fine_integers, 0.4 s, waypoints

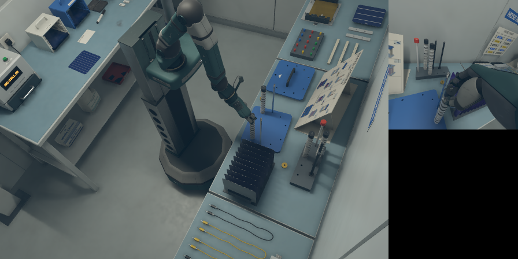R 504 -9 248, 23 34 -91, 83 -56 1, 18, tips 15 30 125, 24 63 126, 6 63 125. Base. Camera 945 -739 1564, -41 34 -85, 80 57 -16
50445,-944,24797,-25538,-13674,-5510,1814,1489,2997,12456,2423,6334,12605,561,6287,12501,0,0,0

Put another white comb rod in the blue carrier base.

50462,-952,24188,-25565,-13666,-5498,345,1706,4666,11949,2238,5311,12307,553,5752,12290,-5,0,-5
